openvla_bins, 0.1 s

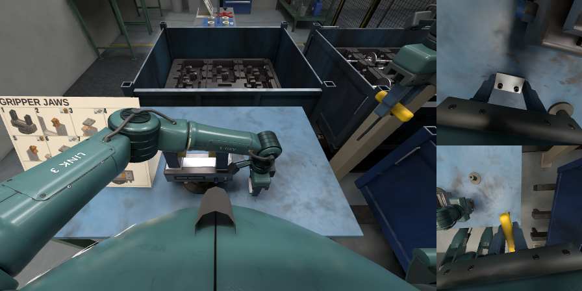R 354 -75 367, 0 63 77, 98 -14 11, 16. L 122 134 605, 0 63 77, 1 -77 63, 56. Base. Head -1 51. Camera 567, 0 -63 -77

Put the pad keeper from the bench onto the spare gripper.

128 128 128 128 128 128 0 128 120 119 128 128 128 106 128 128 128 128 128
